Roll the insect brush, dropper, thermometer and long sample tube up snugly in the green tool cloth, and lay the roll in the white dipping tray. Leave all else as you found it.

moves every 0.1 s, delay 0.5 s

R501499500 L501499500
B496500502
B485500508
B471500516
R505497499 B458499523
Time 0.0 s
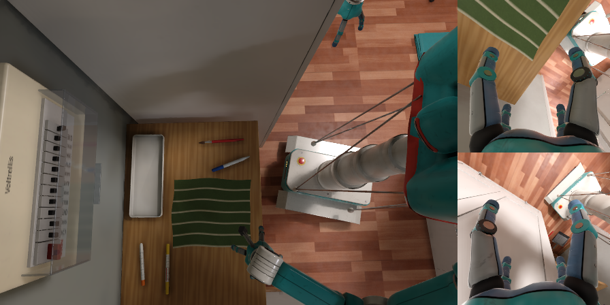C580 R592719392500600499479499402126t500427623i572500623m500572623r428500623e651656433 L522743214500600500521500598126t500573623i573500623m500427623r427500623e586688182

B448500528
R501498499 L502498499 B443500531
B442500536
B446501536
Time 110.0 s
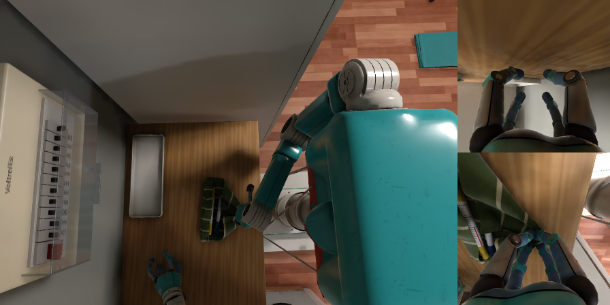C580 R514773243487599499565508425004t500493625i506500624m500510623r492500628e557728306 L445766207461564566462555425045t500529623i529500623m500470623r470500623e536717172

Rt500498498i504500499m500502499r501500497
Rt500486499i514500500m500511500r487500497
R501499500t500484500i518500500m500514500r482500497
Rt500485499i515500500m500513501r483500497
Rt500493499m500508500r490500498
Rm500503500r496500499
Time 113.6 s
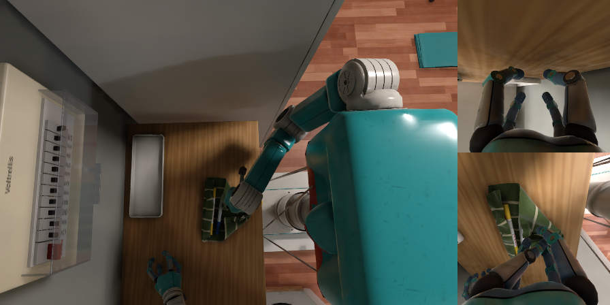C580 R506758255487599499559507420000t500517615i512500626m500520629r487500627e552727312 L445766207461564566462555425045t500529623i529500623m500470623r470500623e536717172

Ri501500499m500503498r498500497
R498499495500497500500t500499500
R494501485498491499500
R489504473497483498500e485494487
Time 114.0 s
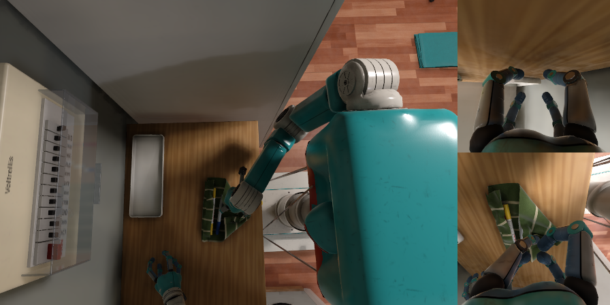C580 R506758255487599499559507420001t500502623i518500592m500516593r483500595e552727312 L445766207461564566462555425045t500529623i529500623m500470623r470500623e536717172

R485507464496476497500e478490482
R483508458495472497500e473486479
R483507457494471497500e472483477
R485509461494475498500
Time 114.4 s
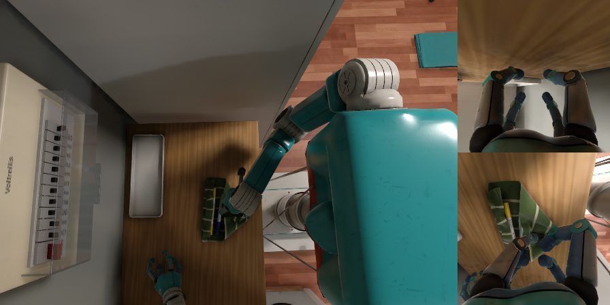C580 R505758254487599499562507422006t500500623i519500591m500519591r481500592e552727312 L445766207461564566462555425045t500529623i529500623m500470623r470500623e536717172

R489514472496481499500
R495518483498487499500
R499519491499493500500
R503517497499497501500
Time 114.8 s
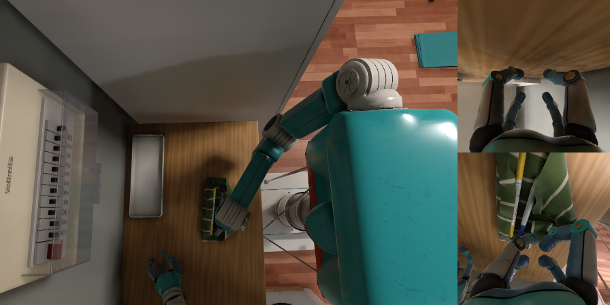C580 R498762238494599489586500449006t500500623i519500591m500520591r481500591e542723304 L445766207461564566462555425045t500529623i529500623m500470623r470500623e536717172

R506512499
R510507500499501500500e501503506
R516501499498502500500e502504510
R519499499498502500500
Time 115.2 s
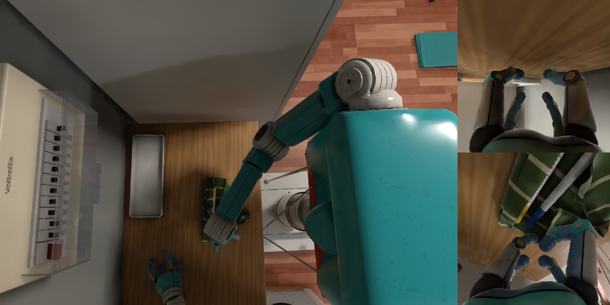C580 R494769227500599484596496472006t500500623i519500591m500520591r481500591e534717296 L445766207461564566462555425045t500529623i529500623m500470623r470500623e536717172

R521498498498502500500
R522499496497504499500
R523499494496508498500
R523499492495510498500
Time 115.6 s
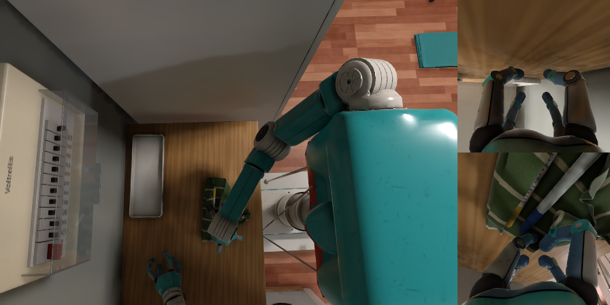C580 R497774226499598482596496473006t500500623i519500591m500520591r481500591e535717297 L445766207461564566462555425045t500529623i529500623m500470623r470500623e536717172

R523498491494510498500
R522498490495509498500
R522497490495508497500
R522496488496508498500
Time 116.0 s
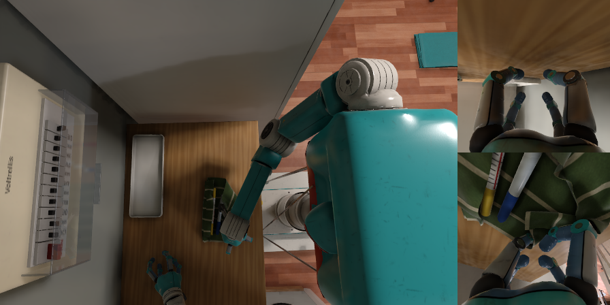C580 R506774225499598478595494468006t500500623i519500591m500520591r481500591e540721300 L445766207461564566462555425045t500529623i529500623m500470623r470500623e536717172

R521496488496508498500
R517489489497506498500
R511477491e500499497
R506472493e490497498
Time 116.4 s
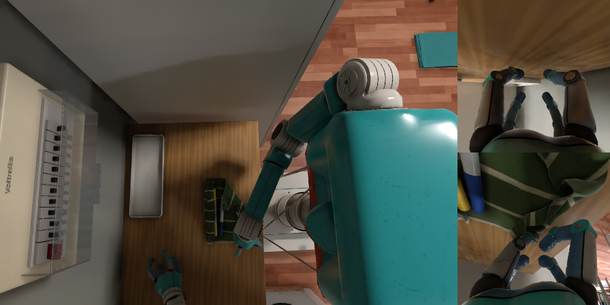C580 R515774220498596471589488456006t500500623i519500591m500520591r481500591e548725300 L445766207461564566462555425045t500529623i529500623m500470623r470500623e536717172

R503476496500500500500e487496499
R502484498e489496500
hold
R500497499
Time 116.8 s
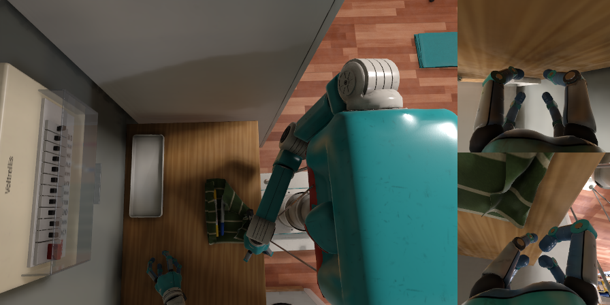C580 R523771215498594466583483448006t500500623i519500591m500520591r481500591e555726299 L445766207461564566462555425045t500529623i529500623m500470623r470500623e536717172

hold
hold
hold
hold
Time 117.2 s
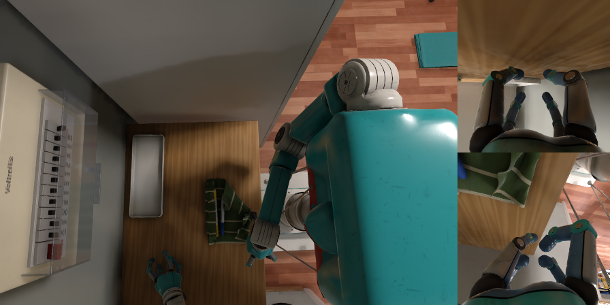C580 R524763214498594466583483448006t500500623i519500591m500520591r481500591e551725298 L445766207461564566462555425045t500529623i529500623m500470623r470500623e536717172

R496498504501500501500
R485498513503499503500e500501503
R471498526505497505500e503503506
R461498541508496505500e503503509
R454498555511495505500e502503511
R454499566514495504500e503503512
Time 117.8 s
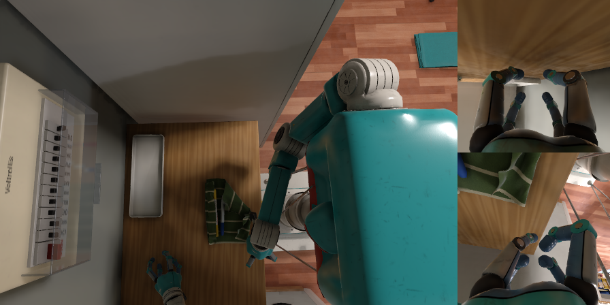C580 R524763213498594466583483448006t500500623i519500591m500520591r481500591e550725298 L445766207461564566462555425045t500529623i529500623m500470623r470500623e536717172

R460499571514495502500e503503512
R470498570513496500500e503502512
R479498562512497498500e503502511
R487498548509497498500e502501508
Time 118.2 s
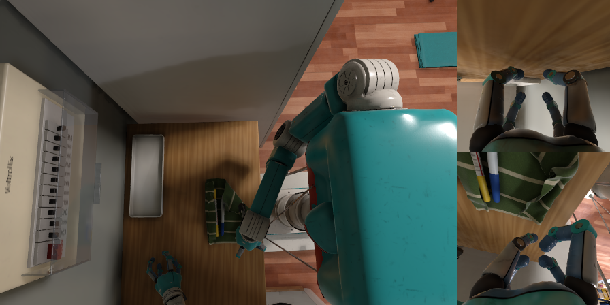C580 R513762224494596473586491450006t500500623i519500591m500520591r481500591e551726300 L445766207461564566462555425045t500529623i529500623m500470623r470500623e536717172

R494499528505498499500e502501505
R499498511
R501498502501500500500
hold
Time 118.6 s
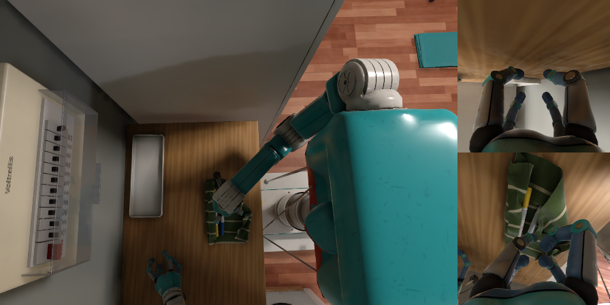C580 R496762255493599491590502456006t500500623i519500591m500520591r481500591e552727306 L445766207461564566462555425045t500529623i529500623m500470623r470500623e536717172

hold
L501483501t500496500i496500500m500504500r504500500
L501467501t500490500i495500500m500510500r510500500
L501459500t500495500i495500500m500505500
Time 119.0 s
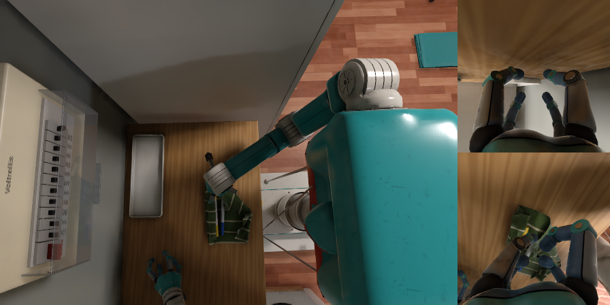C580 R493762269495600499591504459006t500500623i519500591m500520591r481500591e553727308 L445766207461564566462555425045t500529623i529500623m500470623r470500623e536717172

L501461499t500495500i495500500m500505500r505500500e502502501
L501475499t500497500i495500500m500504500r503500500e501501502
Lt500499500i499500500m500502500
Lt500496499i494500498m500507498r508500498
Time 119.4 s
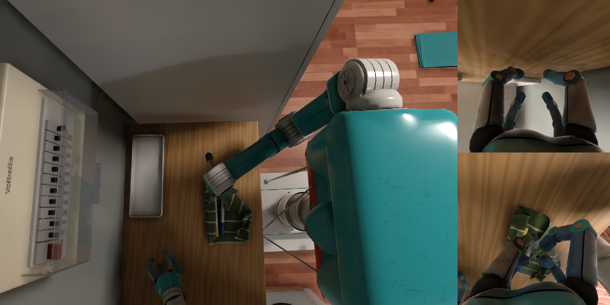C580 R493762269495600500591504459006t500500623i519500591m500520591r481500591e553727308 L445763207461564566462555425044t500529623i529500623m500471623r471500623e536718172

Lt500499500i498500500m500501500r501500500
L501498501t500497499i495500499m500504499r504500499
L504499503499501499500t500501501i500500501m500499501r497500501
L512503510496505498500r498500501
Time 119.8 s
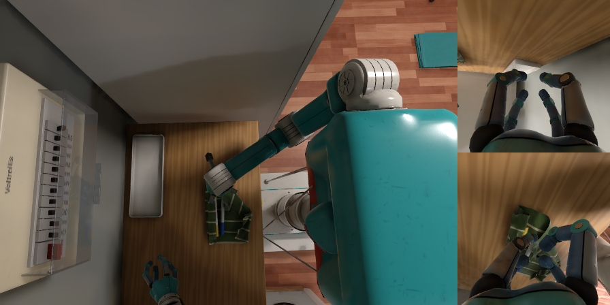C580 R493762269495600500591504459006t500500623i519500591m500520591r481500591e553727308 L445749207461564566463555425030t500521623i523500623m500478623r479500623e538719172

L522507519491509496500
L534511527487512494500m500499500
L544514531483515492500
L552514532481517492500
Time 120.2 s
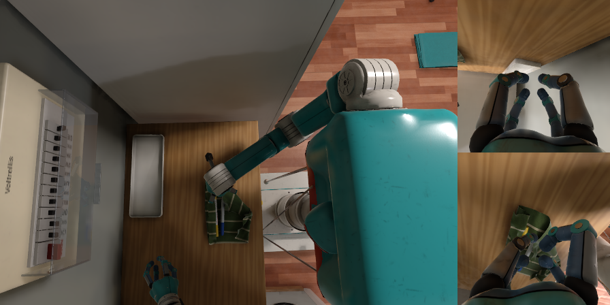C580 R493762269495600500591504459006t500500623i519500591m500520591r481500591e553727308 L445749207461564566462555425024t500519623i519500623m500482623r482500622e538719172

L557512531479517492500
L560508530478516493500
L559503526478514495500
L555500521480512497500
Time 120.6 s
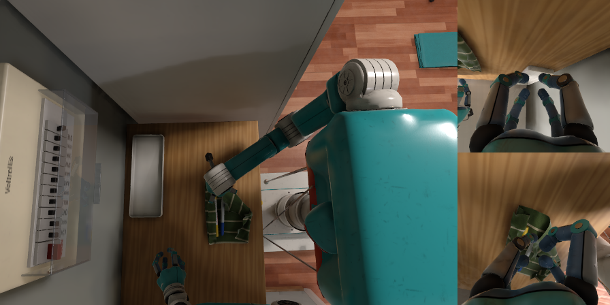C580 R493762269495600500591504459006t500500623i519500591m500520591r481500591e553727308 L454753214472574562456548424025t500520624i519500623m500481623r481500623e540720174

L548497516483509498500e516505511
L539495512487507499500e514504510
L528494509491505500500
L516496505495503500500
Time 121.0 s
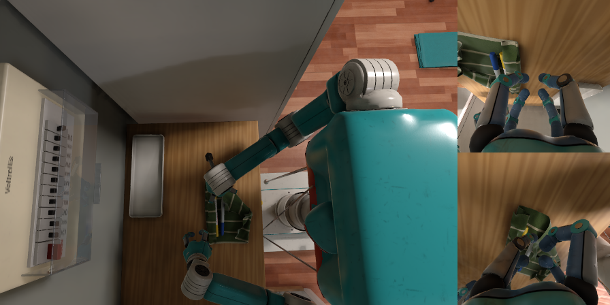C580 R493762269495600500591504459006t500500623i519500591m500520591r481500591e553727308 L479759227494591540442529424026t500520624i519500623m500481623r481500623e547724177

L507497502
hold
hold
hold
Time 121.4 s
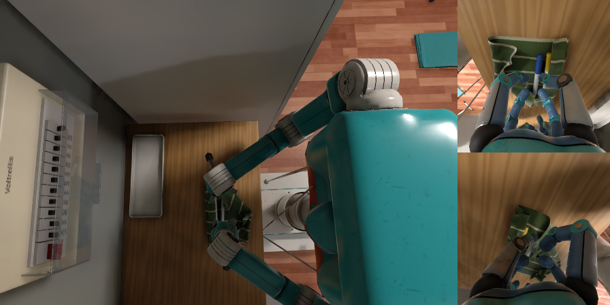C580 R493762269495600500591504459006t500500623i519500591m500520591r481500591e553727308 L500759233500599515432511428026t500520624i519500623m500481623r481500623e554726181

R501507501 L499511501
R502516502 L499524503
R503519503 L500526502
R502516502 L500521502
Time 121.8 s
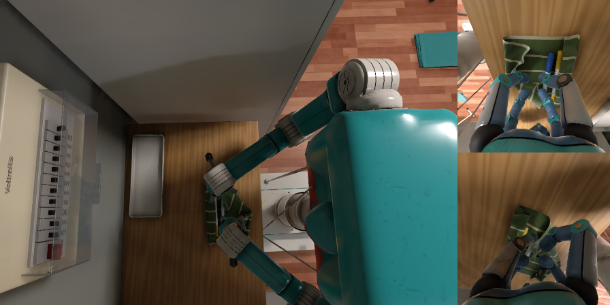C580 R493762269495600500591504459006t500500623i519500591m500520591r481500591e553727308 L504758234500599511430508429026t500520624i519500623m500481623r481500623e555726182

R503512501 L500515501
R503509500 L500511500
R502506500 L500508500
R502504501 L501506500
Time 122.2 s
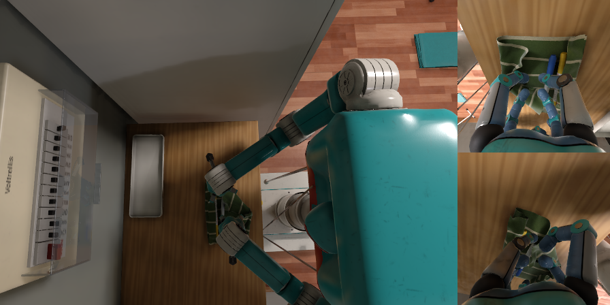C580 R493767269495600500591504459006t500500623i519500591m500520591r481500591e554728309 L504765235500599511430508429026t500520624i519500623m500481623r481500623e556727182

R504501501 L501503500
R507499501
R510498500 Lt500501500
R513498499
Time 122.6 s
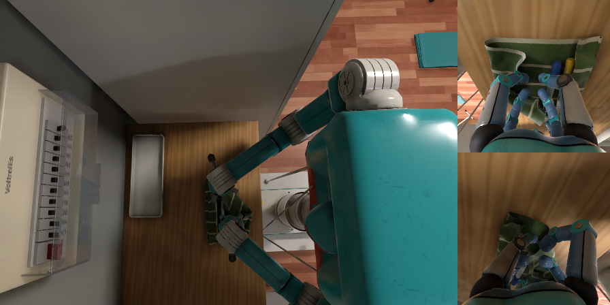C580 R494773270496600500591504459006t500500623i519500591m500520591r481500591e556728310 L504772235500599511430508429026t500520624i519500623m500481623r481500623e557727181

R515498499e513503498
R516498499 Li501500500
R517497499
R518497500
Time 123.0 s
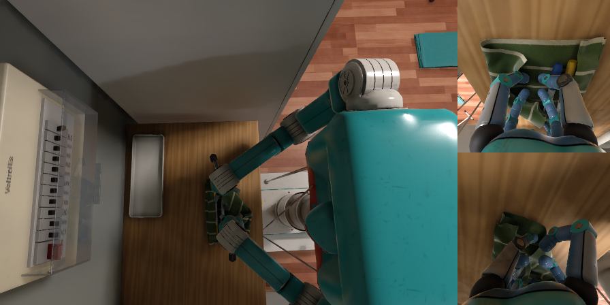C580 R496774270495600500591504459006t500500623i519500591m500520591r481500591e557729311 L504773236500599511430508429025t500519623i519500623m500481623r481500623e557727181

R520497500
R520496499
R520496500 Lt500502501
R519497500
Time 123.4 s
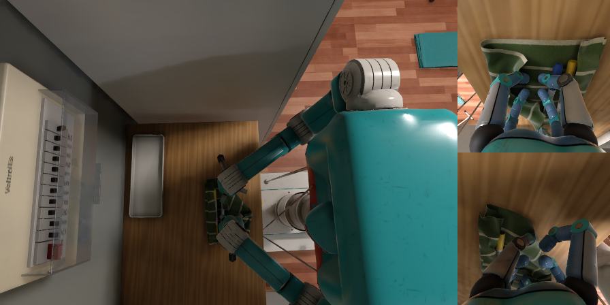C580 R502774269495600500591504459006t500500623i519500591m500520591r481500591e563730311 L504773236500599511430508429025t500519623i519500623m500481623r481500623e557727181

R519499501 Li502500501
R520499501e518501501
R520499501 Li501500501
R520499501
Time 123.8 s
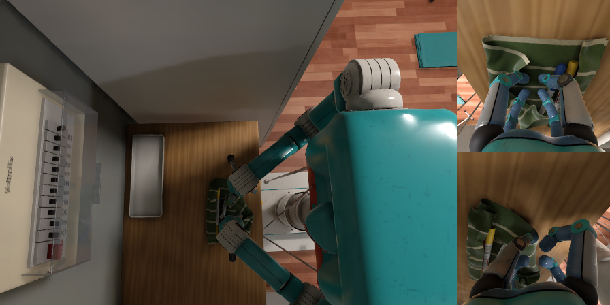C580 R511773269495600500591504459006t500500623i519500591m500520591r481500591e569731312 L504773236500599511430508429025t500519623i519500623m500481623r481500623e557727181

R520500502
R520500502
R519497501 Li502500501
R517492501
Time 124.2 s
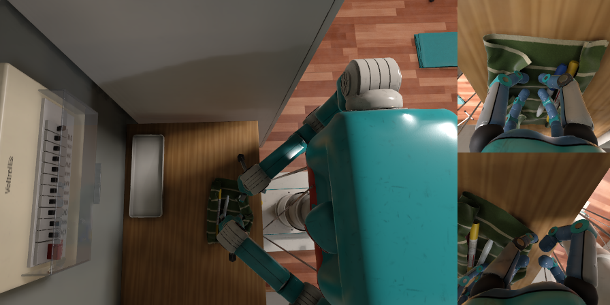C580 R519773269495600500591504458006t500500623i519500591m500520591r481500591e576731314 L504773236500599511430508429025t500519623i520500623m500481623r481500623e557727181

R513484501
R507478501 Lt500502501
R504478500e502500494
R503483500e502500494
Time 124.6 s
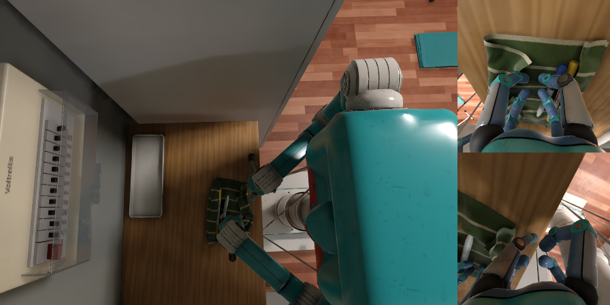C580 R528773270495600500591504459006t500500623i519500591m500520591r481500591e584731316 L504773236500599511430508429025t500520623i519500623m500481623r481500623e557727181

R503490500e500500497
Re499500500
R500498500
hold
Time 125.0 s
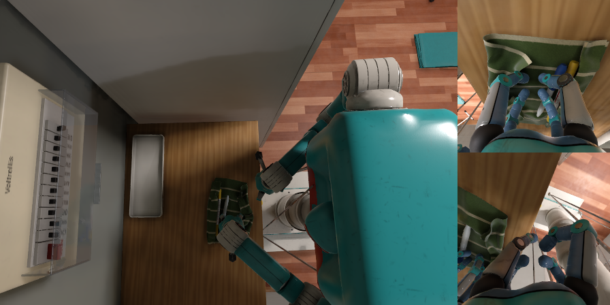C580 R532766270495600500591504459006t500500623i519500591m500520591r481500591e587731317 L504773236500599511430508429026t500520623i519500623m500481623r481500623e557727181

R499499500
R492499501497503500500 L500496499
R484499502494506499500 L500492500t500506501i507500500m500496500r496500500
R476499502490509499500 L498487502500501500500t500504500i505500500
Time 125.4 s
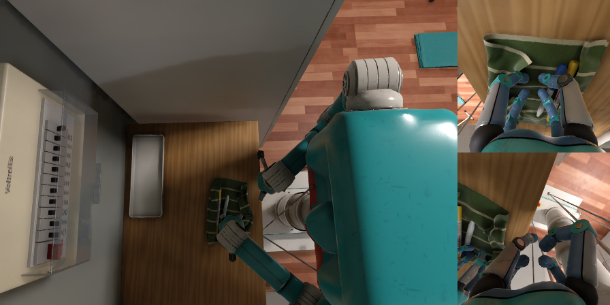C580 R533763270495600500591504459006t500500623i519500591m500520591r481500591e588731315 L504773236500599511430508429026t500520623i519500623m500481623r481500623e557727181

R470499503488511499500 L497485505500502500500t500502499i502500499e496497506
R467500503487512499500 L494486510499507500500m500498500r498500500e489495509
R468501503487513499500 L491488516499512500500e482492511
R469501502487513499500 L492490515499512500500
R470502501487512500500e490499490 L495492511499509500500
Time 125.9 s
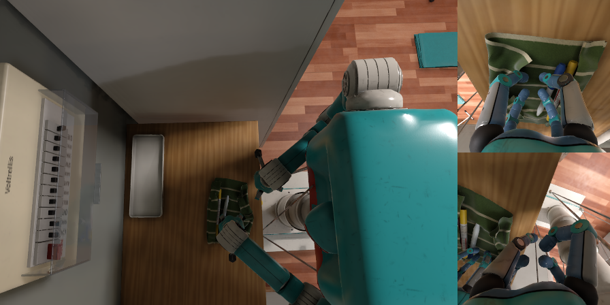C580 R530763270496600496589502455006t500500623i519500591m500520591r481500591e587731315 L504772235500599511430508429029t500522624i522500624m500480623r480500623e556727181

R475505500492507500500e489500492 L498495506
R480508499497503500500
R484509499
R488507499
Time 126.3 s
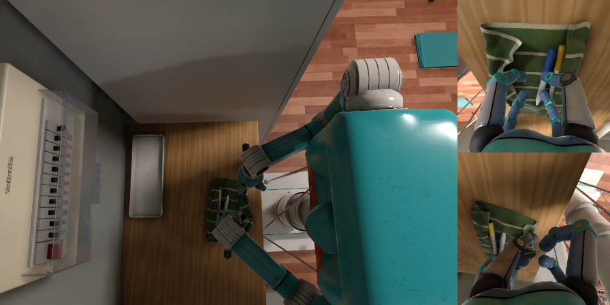C580 R516764271495597478580490440006t500500623i519500591m500520591r481500591e582731312 L501767240501600510423507437034t500524623i524500623m500477623r477500623e552725184

R495503499
hold
hold
R501500500 L499502500
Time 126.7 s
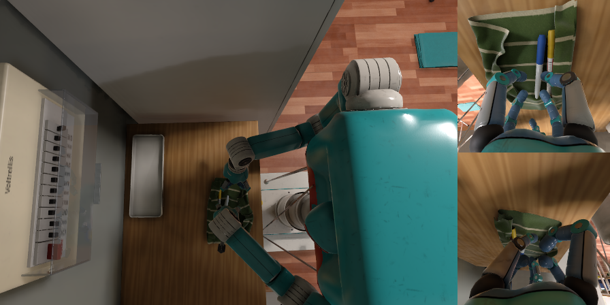C580 R505767271493594467572482433006t500500623i519500591m500520591r481500591e577731309 L500765243502600509418507443034t500524623i524500623m500476623r477500623e548723187

R501502500 L499505500500501500500
R501504500 L499507500500502500500
R501505500 L500509500500502500500
R501505500 L500509500
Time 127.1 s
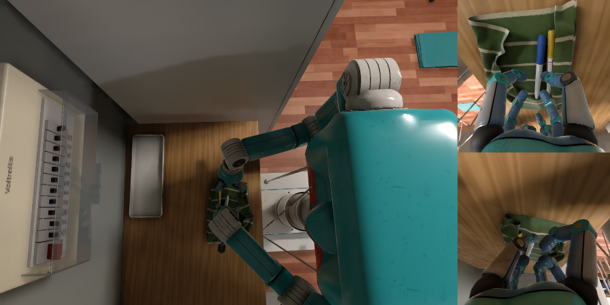C580 R502769271492594467572482433006t500500623i519500591m500520591r481500591e574731309 L500765243502600509418507443034t500524623i524500623m500476623r477500623e548723187

R501505500 L500508500500501500500
R501505500 L501505501
R501505501 L502504501
R501504501 L502503501
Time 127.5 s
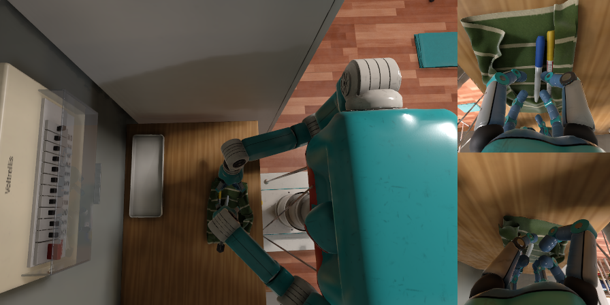C580 R502771271492594467572482433006t500500623i519500591m500520591r481500591e575731309 L499768242502600509417507444034t500524623i524500623m500476623r477500623e548723186

R501503501 L501502501
R501501500 L501500501
hold
Lt500496500i497500500m500504500r505500500
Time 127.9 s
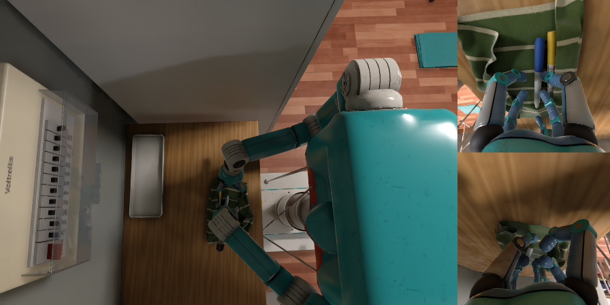C580 R502774271492594467572482433006t500500623i519500591m500520591r481500591e575731310 L499772243502600509417507445034t500524623i524500623m500476623r477500623e548723186

Rt500499501 Lt500490500i490500500m500510500
Lm500505500r506500500
Lt500495500i495500500m500505500r506500500
Rt500498501 Li498500499m500502499r503500499
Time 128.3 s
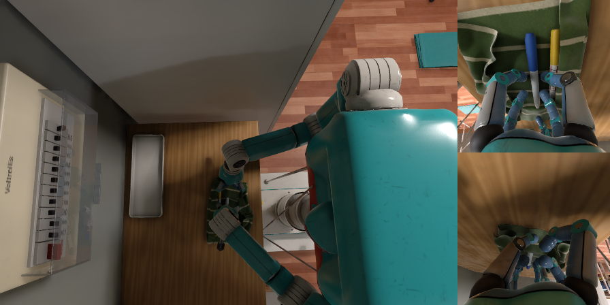C580 R502775271492594467572482433005t500501623i519500591m500520591r481500591e575731310 L500773243502600509417507445034t500524623i524500623m500476623r477500623e549723186

R501500500 Lt500496497i493500496m500508496r508500496
Lt500493495i488500493m500512493r512500493
Rt500497502 Lt500492496i486500493m500513494r513500493
Li488500494m500511495
